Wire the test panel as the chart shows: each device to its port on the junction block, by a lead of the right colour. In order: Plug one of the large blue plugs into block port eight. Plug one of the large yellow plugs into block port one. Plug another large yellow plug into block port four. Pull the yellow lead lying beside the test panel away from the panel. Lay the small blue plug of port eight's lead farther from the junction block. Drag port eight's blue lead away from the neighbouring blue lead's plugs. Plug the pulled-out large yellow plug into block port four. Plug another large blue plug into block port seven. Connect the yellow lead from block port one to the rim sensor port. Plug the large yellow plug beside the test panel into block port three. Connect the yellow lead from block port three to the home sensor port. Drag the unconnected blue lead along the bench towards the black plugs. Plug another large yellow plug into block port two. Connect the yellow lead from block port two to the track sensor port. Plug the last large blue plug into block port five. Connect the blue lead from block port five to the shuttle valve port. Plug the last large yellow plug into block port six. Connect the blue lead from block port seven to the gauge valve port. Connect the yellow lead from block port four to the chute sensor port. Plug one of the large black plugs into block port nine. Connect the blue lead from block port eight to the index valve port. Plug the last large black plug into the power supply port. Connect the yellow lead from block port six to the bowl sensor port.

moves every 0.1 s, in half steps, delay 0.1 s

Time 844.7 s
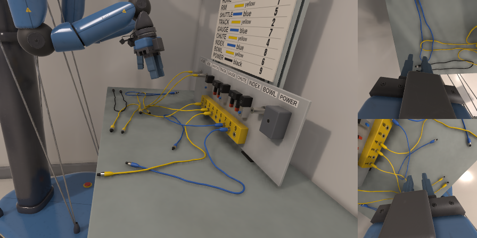C522 R484539448534593488450508414026e399516421 L453553555512599500500500400024e378515519

R454504595510528500500 L529486440498528492500
R458506592510528500500 L522492462499518494500
R462510583508528498500 L510496481498508499500
R468522565504530499500 L504498493
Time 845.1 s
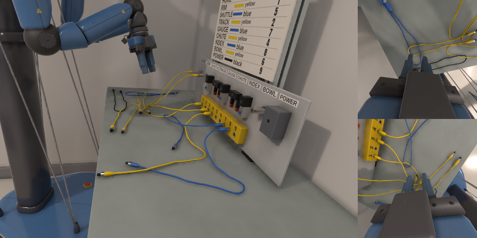C522 R474540468532594487433513427026e401515426 L460550543517599497480501402024e377515521

R474536547502534501500
R484544528499534504500 L500500500
R491550514496532507500
R495554505494530508500
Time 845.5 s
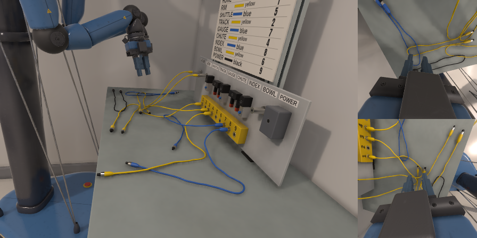C522 R468547479528594480417513446026e403514432 L460550542517599496479500402024e377515521

R497554503492526508500
R497556503489524507500
R497558503489524505500
R496558501489522505500
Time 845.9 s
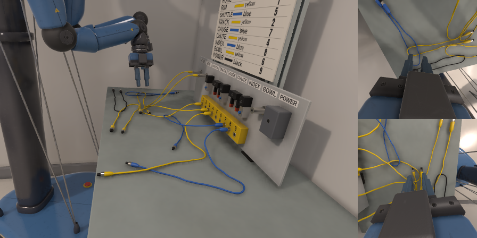C522 R467559480517593469407505464026e407512437 L460550542517599496479500402024e377515521

R498556500491516504500
R498546500494510501500
R498534499496506501500
R500522500
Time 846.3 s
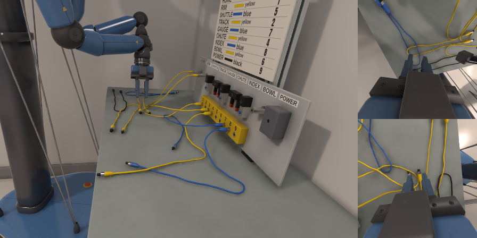C522 R467571480510591460403500477026e411510442 L460550542517599496479499402024e377515521

R500512500500502500500
R500506500
hold
hold
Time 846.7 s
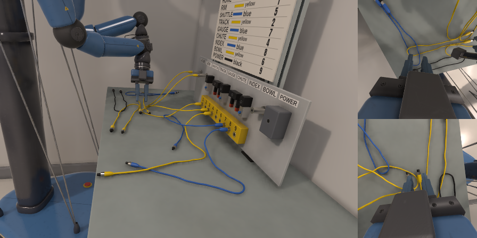C522 R467575480509591459402500479026e412510443 L460550542517599496479499402024e377515521

hold
R496510501500500500497
R495524503
R495540503
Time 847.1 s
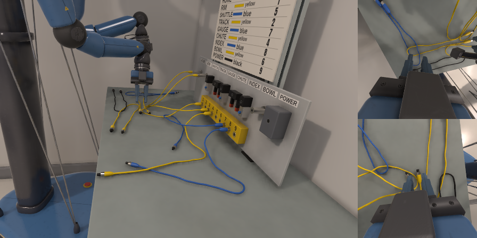C522 R466577480509591459402500479026e412510443 L460550542517599496479499402024e377515521

R495550503
R497540503500502500497
R498522500
R500508500502500500500
